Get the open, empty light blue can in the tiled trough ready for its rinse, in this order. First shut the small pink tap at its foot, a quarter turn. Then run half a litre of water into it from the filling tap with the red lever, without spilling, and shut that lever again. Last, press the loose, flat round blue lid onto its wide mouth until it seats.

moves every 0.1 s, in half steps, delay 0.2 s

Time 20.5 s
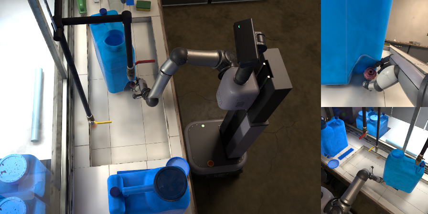C562 R473895493433567532515470594029t512511604i513567605m505536562r492534555e533816486

R503498500
hold
Ri500501500
Rt500509500i500491500
Rt500512500i500488500
Rt500512500i500488500
Rt501501500i501496499
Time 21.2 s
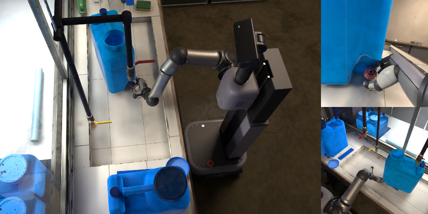C562 R473895493432566532515470594023t512514604i512563606m505536562r492534555e533816486

Rt502512497i503484495m500500499r500500499
Rt503524492i505473490m500500497r500500497
Rt503532488i505468486
Rt503531488m500500497
Rt503532488i501468486m500500497r500500498
Ri504468486r500500498
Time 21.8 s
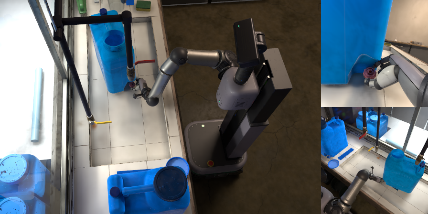C562 R473896493432567532515470594017t513518604i516559605m505536560r492534553e533816486

R502498497500506500500m500500497r500500498
R502498497499518502500
R501498496496528502500t505532487m500500497r500500498
R500500497494534501500
R500500497493536502500
